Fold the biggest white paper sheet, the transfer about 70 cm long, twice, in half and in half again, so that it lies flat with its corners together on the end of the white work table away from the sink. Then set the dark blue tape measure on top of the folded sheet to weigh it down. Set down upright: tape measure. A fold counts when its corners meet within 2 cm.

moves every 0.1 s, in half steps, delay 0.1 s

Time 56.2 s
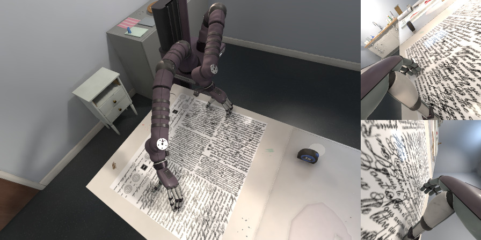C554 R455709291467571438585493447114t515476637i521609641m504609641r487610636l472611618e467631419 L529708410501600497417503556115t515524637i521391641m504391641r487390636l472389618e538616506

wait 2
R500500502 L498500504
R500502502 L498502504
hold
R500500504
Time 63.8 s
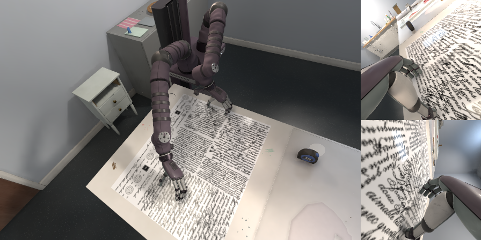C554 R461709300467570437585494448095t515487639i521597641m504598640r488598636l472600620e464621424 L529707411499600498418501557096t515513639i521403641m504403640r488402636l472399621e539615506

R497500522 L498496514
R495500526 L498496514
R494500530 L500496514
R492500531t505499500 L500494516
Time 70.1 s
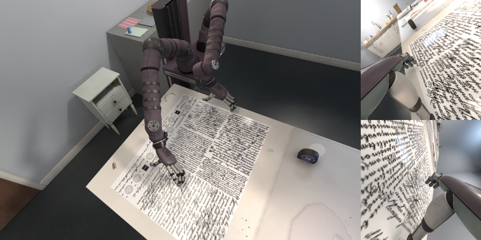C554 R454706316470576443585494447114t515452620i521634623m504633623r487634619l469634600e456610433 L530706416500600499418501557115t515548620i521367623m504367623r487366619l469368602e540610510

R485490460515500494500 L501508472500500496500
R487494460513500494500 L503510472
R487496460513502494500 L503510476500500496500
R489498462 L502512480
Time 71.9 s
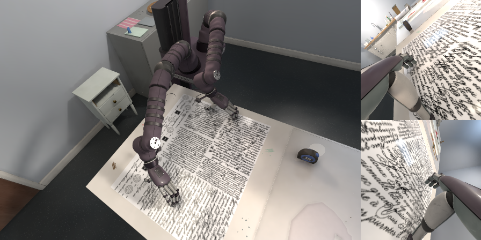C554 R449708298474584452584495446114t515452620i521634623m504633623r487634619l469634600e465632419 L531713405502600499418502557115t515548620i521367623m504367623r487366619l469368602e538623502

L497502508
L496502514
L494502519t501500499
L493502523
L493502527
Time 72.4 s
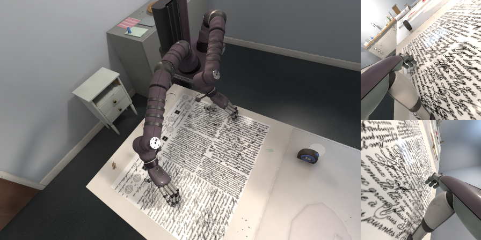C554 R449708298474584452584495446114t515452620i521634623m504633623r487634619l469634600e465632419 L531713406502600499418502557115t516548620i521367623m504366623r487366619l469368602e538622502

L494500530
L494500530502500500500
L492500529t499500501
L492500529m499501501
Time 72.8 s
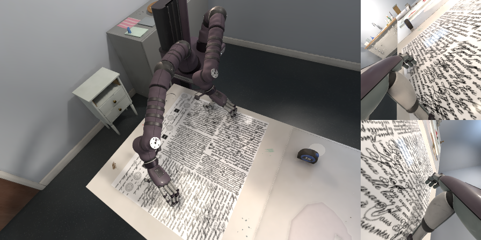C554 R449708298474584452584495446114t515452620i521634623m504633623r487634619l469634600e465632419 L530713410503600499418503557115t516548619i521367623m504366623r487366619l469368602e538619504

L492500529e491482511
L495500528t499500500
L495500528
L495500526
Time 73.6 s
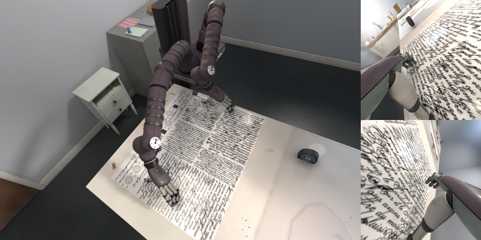C554 R449708298474584452584495446114t515452620i521634623m504633623r487634619l469634600e465632419 L528713419503600500418502557115t515548620i521367623m504366623r487366619l469368602e536612508

L499500508
L500502504500500500500m500503501
hold
Lt500500501
Lt500500501m500503501
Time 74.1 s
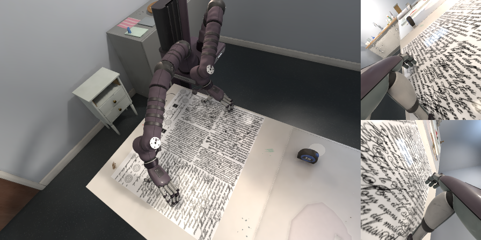C554 R449708298474584452584495446114t515452620i521634623m504633623r487634619l469634600e465632419 L527713420503600500418503557115t515548620i521367623m504366623r487366619l469368602e536611509

hold
Lm500503501
hold
hold
R501500504
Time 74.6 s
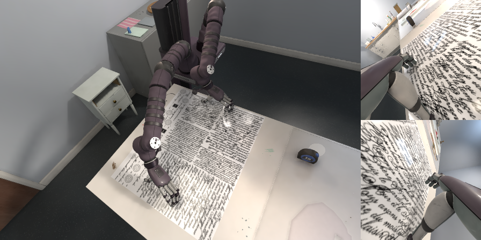C554 R449708298474584452584495446114t515452620i521634623m504633623r487634619l469634600e465632419 L527713420503600500418502557115t515548620i521367623m504366623r487366619l469368602e536611509

R502504502
R502508502
R500512502
R500512502
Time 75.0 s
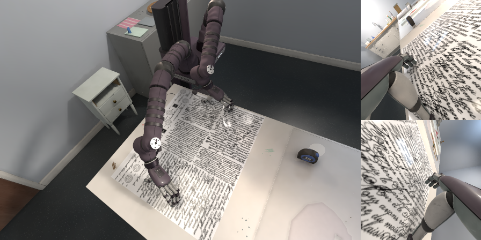C554 R449709298474584452584495446114t515452620i521634623m504633623r487634619l469634600e465633418 L527713420503600500418502557115t515548620i521367623m504366623r487366619l469368602e536611509

R500512502
R502512502500498500500
R502512502
hold
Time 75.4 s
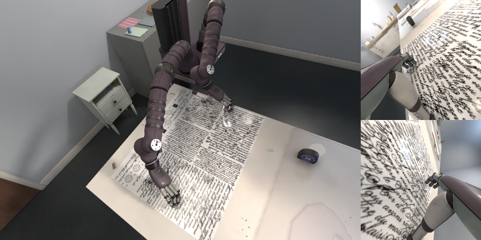C554 R450712297474584452584495446114t515452620i521634623m504633623r487634619l469634600e465635418 L527713420503600500418502557115t515548620i521367623m504366623r487366619l469368602e536611509

hold
Rt501500500
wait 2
R499496506t501503503i500499501r500494505l501494506 L500498504t500497502m500501500r500506505l501504504
R501494508t500511508i500492504m500496502 L500494504t500489508i500507504m500504502
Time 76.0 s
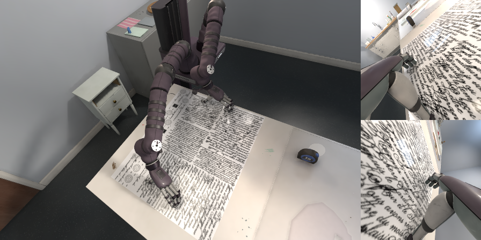C554 R450713297474584452584496446114t515452620i520634623m504633623r487634619l469634600e465635418 L527713420503600500418502557115t515548620i521367623m504367623r487366619l469368602e536611509

R501494508t500522515i500485506m500492503 Lt500478514i500515506m500508502
Rt500532518i500480507m500489504r500498502 L502496502t500469518i499520507m500511503
R501500504 Lt499471516i499515505r500501501l500501501
Rt502523511i500492503m500495502r500498502l500499501 Lt499475513m500504502
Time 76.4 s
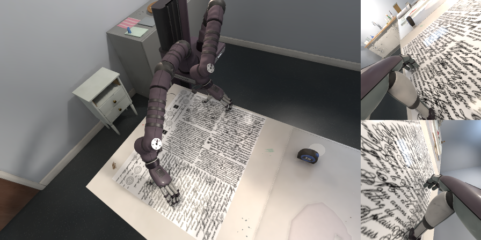C554 R449711298473584453584496446114t512469632i520616630m504624626r488628624l470628606e465633418 L527711420501600500418501557115t517536629i520384630m504376626r487372624l470372606e537611509

Rt503515507r500497502l500498502 Lm500502502r500502502l500502502
Rt504508504i500501502m500500502r500496503l500496503 Lt498485506i500499501m500500502r500503503l500503502
Rt504503502i501502502m500500503r500496503l501496504 Lt498489504i500498501m500500502r500504503l501504503
Rt504499499i501504501m500500503r500495504l501495504 Lt497495502i501495501m500499502r500505503l501504503
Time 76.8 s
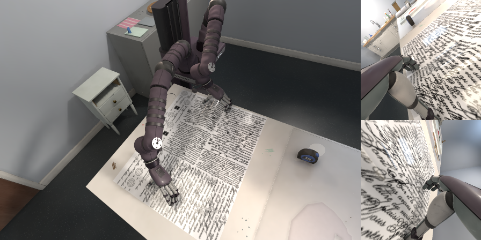C554 R449710299472584453584497445114t511476636i520613632m504621629r488624627l470624609e466633419 L526711420500600501418500557115t518529633i520387632m504379628r488374626l470375608e538611509

Rt504497499i501504501m500499503r500495503l501496503 Lt497500501i501495501m500499502r500504503
Rt504496498i501504501r500496503l501496503 Lt497502500i500495501r500503503l500503502
Rt504495498i502503501r500497502l500497502 Lt497501500m500500502r500503502l500503502
Rt504496498m500500501r500497502l500497502 Lt497501499r500503502l500503502
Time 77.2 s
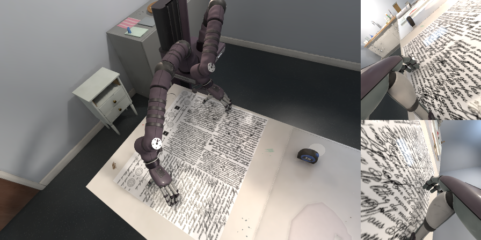C554 R450710298474584452584496446114t511471634i519618633m504621632r488619631l471619613e465633418 L527711420501600500418501557115t519533632i521383633m504377631r488379630l471379611e538611509

Lt497501499m500501502r500503501
Rt504497499i502501500m500500501 Lt497501499r500502501l500502501
Ri502502500 Lt497502500i500496500
hold
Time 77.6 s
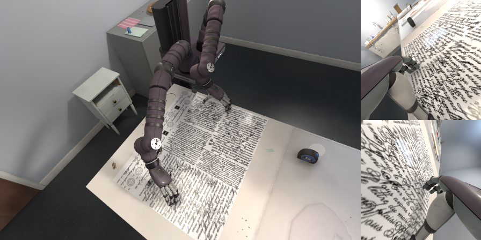C554 R450710298474584452584495446114t511467632i519618634m504621633r488616632l471617614e465633418 L527711419502600499418502557115t518534631i521384634m504378633r488383632l471382613e537610509

Ll500500501
Lt497499500m500500501r500501501l501501501
Rt504498499
hold
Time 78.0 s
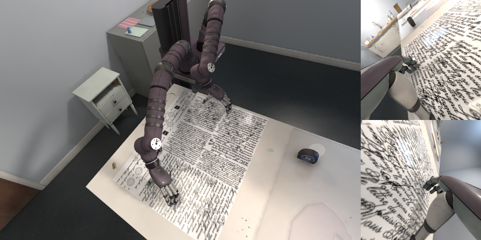C554 R450711298474584452584495446114t511466632i519619634m504621633r488616632l471617614e465633418 L527711419502600500418502557115t518536631i521380634m505379632r488383632l471383614e537611509

Lt497500500
hold
hold
hold
Lm499500501
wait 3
R501504506 L501510506
R503498506 L501504506
R505492509 L501498506
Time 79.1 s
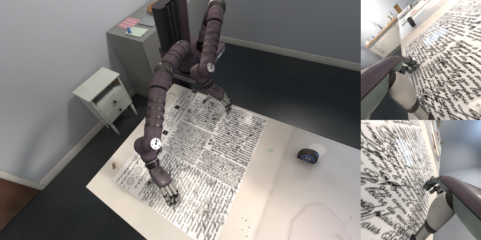C554 R450711298474584452584495446114t512465631i519620633m504621633r488616632l471617614e465633419 L527711420502600500418502557115t518536631i521380634m505379633r488384633l471384614e537610509

R507486511 L499492506
R504482513 L499486506
R503480510t501492495i500509494m500509494r500509493l499511491 L500484504
R501486508 L500486502t500508494i500491493m500492493r500492493l498487490
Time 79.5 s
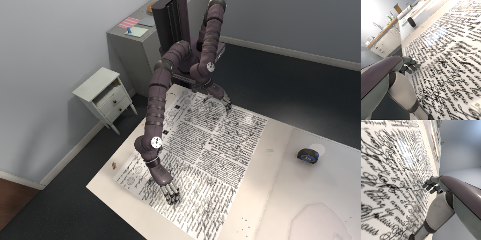C554 R451709299474584452584495446114t515464631i521620634m504621633r488617632l471617614e465630420 L527709420503600500418502557115t516535631i521380634m504379633r488384633l471384614e537610510

Rr500509493l499511491 L500494502
Rt500498497r500507495 Li500493495m500493495r500491493l499489491
Rr500505497 Lt500502497r500492495l500497497
hold
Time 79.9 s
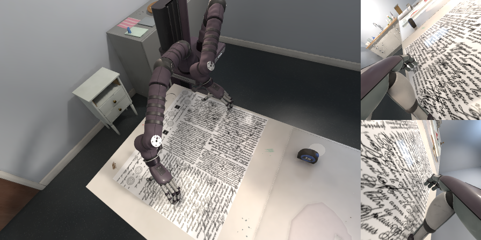C554 R451708300474584452584495446114t516456625i521629628m504630627r488628623l470630604e465629420 L527708420503600500418502557115t516543625i521371627m504371627r488374625l470370604e537609510

R503494508t499505504i500493505m500493505r500494505l501494505 L500498502t499504496i500496496m500496496r500493494l499496496
R520474533500500498500t499512509i500487509m500487509r500488509l502488510 L507500495500504500500t502504496r500495496
R539450561500500496500i500487509m500487509r500488509 L514500488500508500500
R550434583501500494500i500487508m500488508r500488508l501489508 L521498480500512500500t500501498
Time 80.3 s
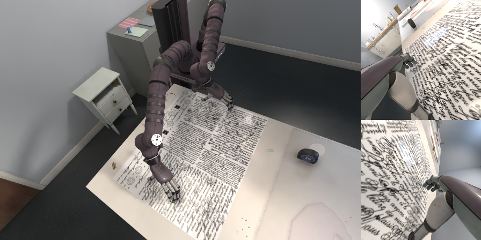C554 R453706302475584452584495446114t515464630i521620634m504620634r488621629l471622611e465626421 L528709419503600500419502558115t516548621i521367624m504367623r488366619l469367600e537609510

R552432589501500494500i500488505m500488505r500487505l501489507 L521496476500514500500t498500500
R548434588503500492500t500503502i500487503m500487503r500487503l501489507 L524498471500516500500t499500500
R546436588503500492500t500506504i500488501m500488501r500488501l501488504 L524502467498518500500t499500500
R541438590503500492500t500508504i500488500m500488500r500487500l501489502 L525500463498518500500
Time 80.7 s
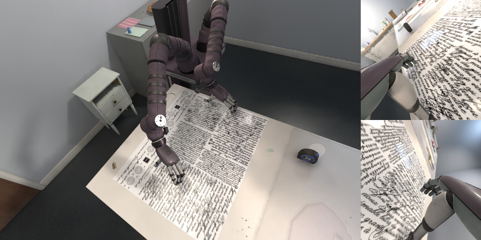C554 R462694317478585453584492446114t515470634i520604641m504605641r488605636l472608620e466607433 L532709414503600501424502565115t516548620i521367623m504367623r488366619l469366600e541611509

R539440589503500494500t500511505i501489500m500488500r500488500l500488500 L525500463498518500500
R536442585503500494500t500511503i501489500m500488500r500489500l500490499 L525498463498520500500
R532444583503500492500t500516502i500496500m500495500r500495500l500496500 L527498463498520500500
R529446578503500492500i500496500m500496500r500496500l500497500 L525498463500522502500
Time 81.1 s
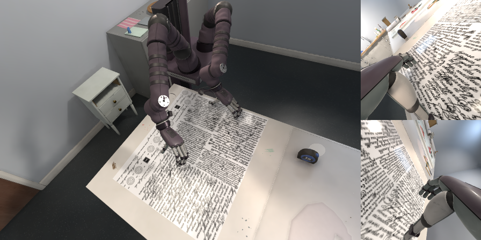C554 R470683334481586453583489446089t515485641i521589641m504589641r488590636l473592621e467590450 L537709406503600499434502575115t515548620i521367623m504367623r488366619l469366600e546616506

R523450575503500492500 L526500465500520500500
R519454571503498492500t500498499 L524500467498520500500
R516460568t500502500 L522498468498520500500
R510464566503500494500t500503500 L520498472498520502500
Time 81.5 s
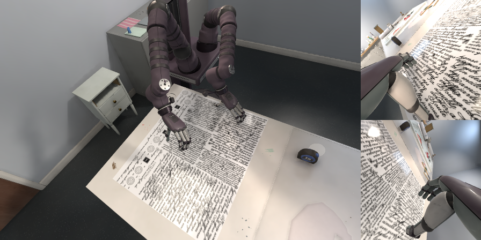C554 R473676345485588454583486446081t515491640i521587641m504587641r488588636l473591621e467584459 L541709401503600500442502582115t515548620i521367623m504367623r488366619l469366600e550620505

R508468563503500492500 L517500474500516502500
R503472559501500492500t500503500 L517510476500510500500
R498476552501500492500t500503501i500497500m500498500 L513518477
R492482545501500494500t500501500i500500499m500500499 L512524481498502500500
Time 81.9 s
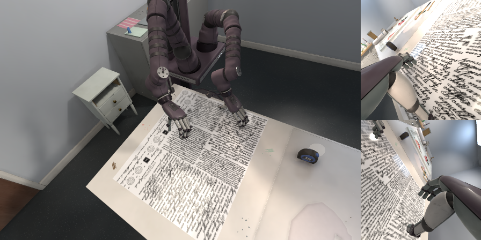C554 R475670356489588455583483446076t515496640i521587641m504587641r488588636l473591621e467579470 L544710395503600500450502587115t515548620i521367623m504367623r488366619l469366600e554625503

R489486539501500494500t500504500i500497500m500498500 L510524487
R493492527t500511500i499495500m500497500 L507516493
R496494516500500496500t500499499i500501500m500501500 L502506498
Rm500502500
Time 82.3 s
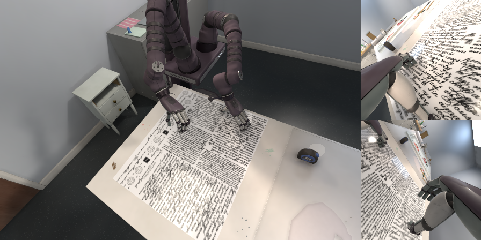C554 R474668362491589455582481446065t515504640i521582641m504584640r488588636l473591621e467577476 L546713393503600499450502587115t515548620i521367623m504367623r488366619l469366600e554630501

Lt501500501m500500501
Ri500502500
hold
hold
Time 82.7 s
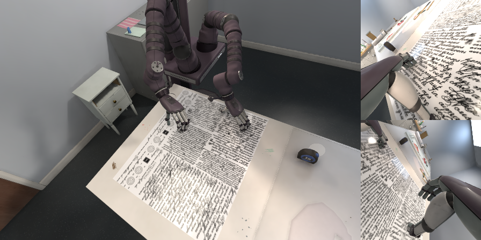C554 R474669362492589455582480446075t515497639i521587640m504587640r488588636l473591621e467577476 L546713392503600499450503587115t515548620i521367623m504367623r488366619l469366600e554630501

Re490502499
hold
Re484504500
hold
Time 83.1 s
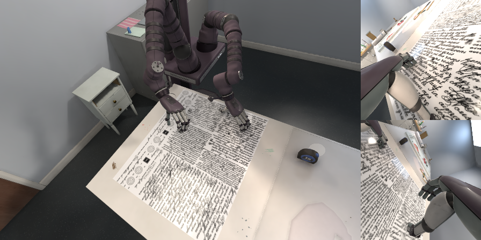C554 R474669362492589455582480446075t515497639i521587640m504587640r488588636l473591621e466577476 L546713392503600499450502587115t515548620i521367623m504367623r488366619l469366600e554630501

R500498502e486504500
Lm500499501
Re484504500
hold
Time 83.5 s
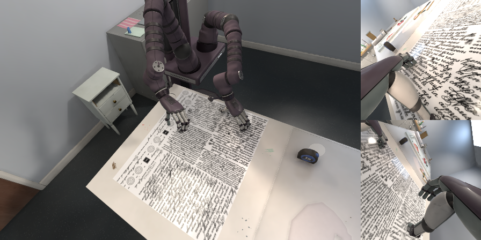C554 R474669362492589455582480446075t515497639i521587640m504587640r488588636l473591621e464578477 L546713392503600499450503587115t515548620i521367623m504366623r488366619l469366600e555630501

R495496509498500498500e481504508 L497504506t500500499
R483496524495500493500 L493504507
R471494541492500487500 L489504511
R459494553490500485500 L484504514m501500500e488492501
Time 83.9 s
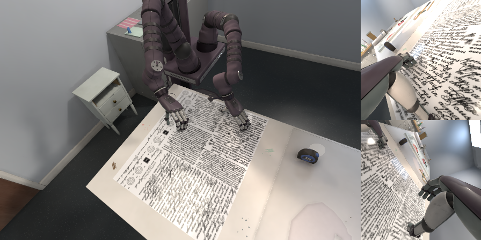C554 R472668365495588453581476447075t515497639i521587640m504587640r488588636l473591621e459578480 L545713393503600498450503587115t515548619i521367623m503365623r488366619l469366600e554629501

R450494560488500482500 L482504516
R439494567488500482500 L480504518
R431494570488500482500 L480502518t501500501m501502501
R424496573488500482500 L475502519m500502501
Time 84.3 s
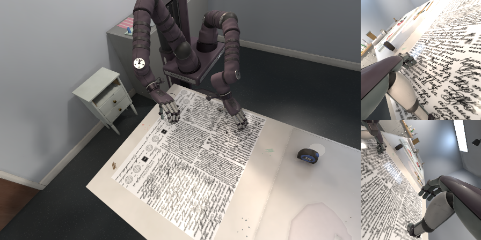C554 R464668374503585447578465448075t515497639i521587640m504587640r488588636l473591621e454579488 L543713395503600498450503587115t515548619i521367623m504365623r488366619l469366600e553627502

R422496573490498481500 L473502519
R419500571490498481500 L473502519m500502501
R415502568490500483500 L473504519m500503501
R415504566490500483500 L473504521
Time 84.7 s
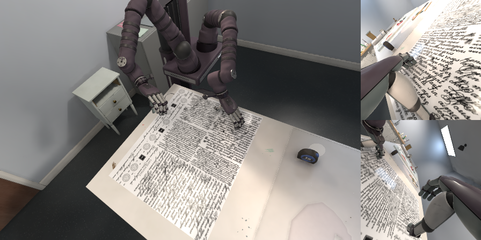C554 R450667386513580442574453452075t515497639i521587640m504587640r488588636l473591621e446581498 L539713397503600499450502587115t515548620i521367623m504365623r488366619l469366600e551625502

R416504564490500483500 L473504521
R420502561490500483500e452528530 L471504521
R423504555488500482500 L471504521
R423506551488500482500 L471504521m500503501
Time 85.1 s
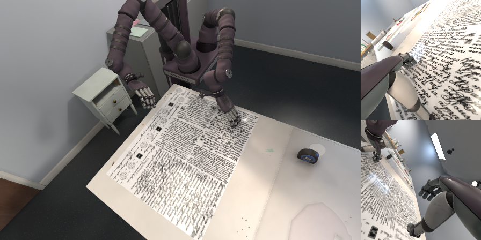C554 R436667397521574436568442455075t515497639i521587640m504587640r488588636l473591621e438585505 L534713400502600499450502587115t516548620i521367623m504365623r488366619l469366600e549622503

R423514551488500482500 L473504523
R421520553490500483500e439554535 L471504525t500499500m500504501
R421528555490500483500 L471504525m501504502
R420534557490500483500 L471504523t500499501
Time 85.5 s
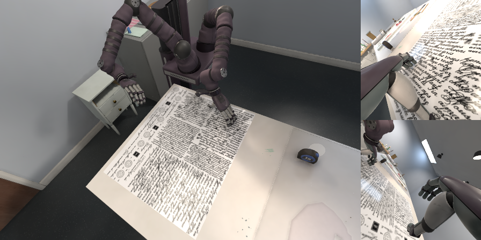C554 R422670405529567431562432460075t515497639i521587640m504587640r488588636l473591621e427593512 L529713403503600499450502587115t516548620i521367623m504366623r488366619l469366600e547620504

R421538555490500483500e437574535 L471504521
R423542555490500483500 L471504521t500499501
R427546551490500485500 L471504521t500499501
R432550546488500484500 L473504521
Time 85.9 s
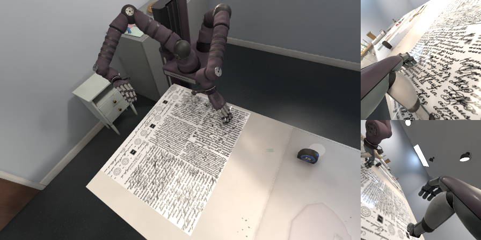C554 R408676415536558427554423465075t515497639i521587640m504587640r488588636l473591621e416606518 L524713406503600498450503587115t515548620i521367623m504367623r488366619l469366600e544617505

R439552541488500482500e451588520 L473504521
R447556536490500483500 L475504519
R458558531490500483500e461582505 L477504519e479492504
R465562526488502482500e464584500 L480504518m500502501
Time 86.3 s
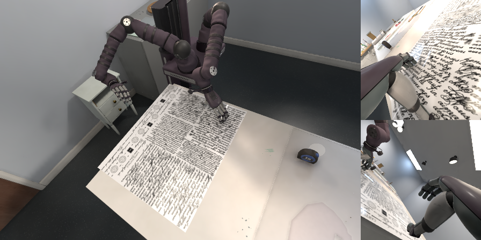C554 R398685422542549423545416471075t515497639i521587640m504587640r488588636l473591621e407622523 L520713409503600498450503587115t515548620i521367623m504367623r488366619l469366600e542615506

R469566520486502480500 L480504516
R472574515486500480500 L482504516
R476584511486500480500 L484504514
R483592508486500480500e475612477 L484504514
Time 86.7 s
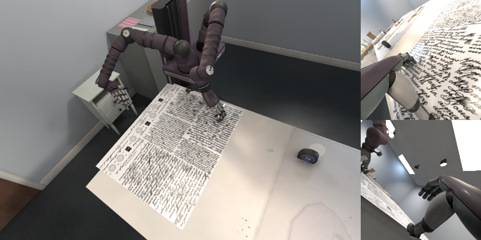C554 R392697425547537420534409478075t515497639i521587640m504587640r488588636l473591621e401638523 L517713412503600498450503587115t515548620i521367623m504367623r488366619l469366600e539614507

R489586507488500482500e480594465 L486506512
R496554503493500489500 Lm500501501
R500522502
Lt501499502m501502502
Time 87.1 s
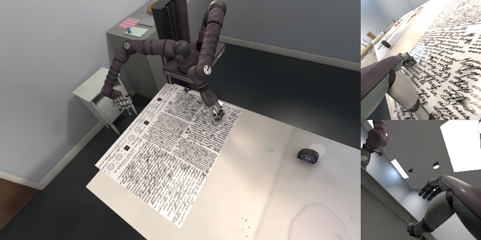C554 R390710426550527418525404484075t515497639i521587640m504587640r488588636l473591621e397655519 L515713413503600499450503587115t515548620i521367623m503366623r488366619l469366600e538613508

hold
hold
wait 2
R504498499 Lt501499500
Lm501504501
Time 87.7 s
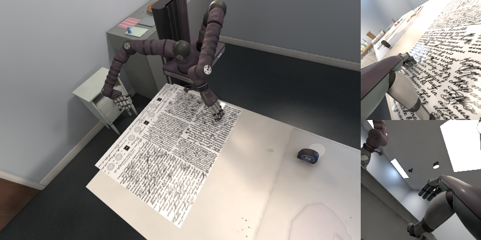C554 R390710426550527418525405484075t515497639i521587640m504587640r488588636l473591621e397656519 L514713413502600499450502587115t515548621i521367623m504365624r488366619l469366600e538613508

Lt501500500
hold
Lt501499501
hold
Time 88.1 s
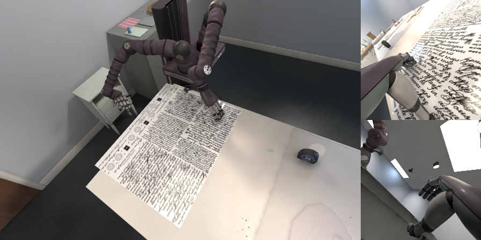C554 R390710425550527418525405484075t515497639i521587640m504587640r488588636l473591621e397656519 L514713413503600499450503587115t515548620i521367623m504367623r488366619l469366600e538613508

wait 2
R507500495t500503500i500496500m500497500r500496500l500497500
R512500487t500511500i500488500m500488500r500488500l500489500
R519502478t500511500i500488500l500489500
R521502474t500509501i500496500m500498500r500495500l500494500
R524502471t500499500i500498500m500498500r500498500l500497500e496500481
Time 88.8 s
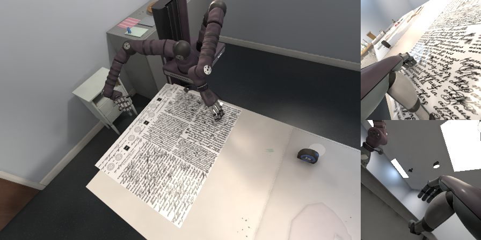C554 R392710423550527418525405484054t515507639i521576640m504576640r488577636l473580621e397656518 L515713413503600499450503587115t515548620i521367623m504367623r488366619l469366600e538613508

R526502471t500498500m500498500l500498500
R528502469t500499500i500498500r500498500
R530502471t500503500 Lt500499501
R534500470t501513499i500493499m500496499
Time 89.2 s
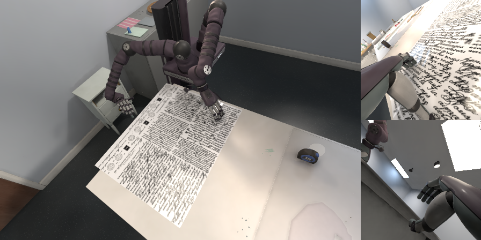C554 R396711418550527418525405484054t515506640i521575640m504575640r488576636l473578621e397656515 L515713413503600499450503587115t515548620i521367623m504367623r488366619l469366600e538613508

R536498470t500501500i500499500m500499500
R536498470t500499500i500501500m500501500 Lm500503502
R534500472e498498484
R533500476
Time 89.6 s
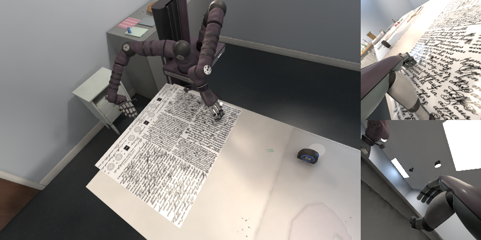C554 R401711413550527418525405484047t515511640i521573640m504573640r488575636l473578621e396656514 L515713413503600499450503587115t515548620i521367623m504367623r488366619l469366600e538613508

R531498480 Lt500498502
R528498483
R524498485
R515498490
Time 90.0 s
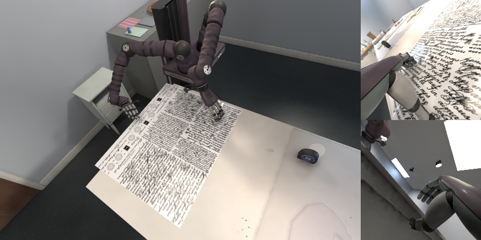C554 R407711409550527418525405484050t515510640i521574640m504575640r488575636l473578621e396655512 L514713413503600499450503587115t515548620i521367623m504367623r488366619l469366600e538613508

R509498495
hold
hold
Rt500504500i500496500m500495500r500495500l500495500
hold
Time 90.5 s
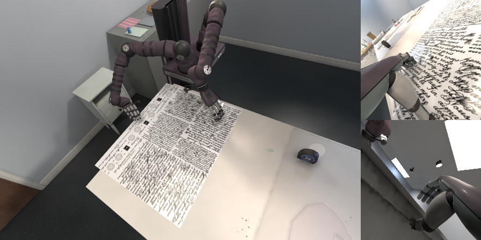C554 R408711407550527418525405484050t515510640i521574640m504575640r488575636l473578621e396655512 L514713413503600499450503587115t515548620i521367623m504366623r488366619l469366600e538613508

Rt500504500i500496500m500495500r500495500l500495500
Ri500496500m500495500r500495500l500495500 Lt501498502
Ri500496500m500495500r500495500l500495500
Rt500503500i500496500m500495500r500495500l500495500
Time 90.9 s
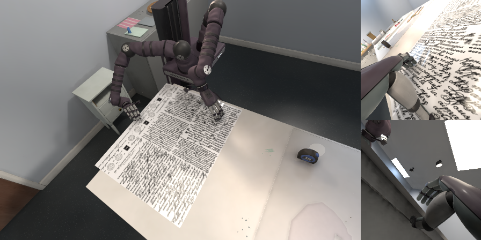C554 R408711407550527418525405484040t515514640i521569640m504569640r488569636l473572621e396655512 L514713413503600499450503587115t515548620i521367623m504366623r488366619l469366600e538613508

Rt500504500i500496500m500495500r500495500l500495500
Rt500505500i500496500m500495500r500495500l500495500
Rt500505500i500496500m500495500r500495500l500495500 Lm500502501
Rt500505500i500496500m500495500r500495500l500494500
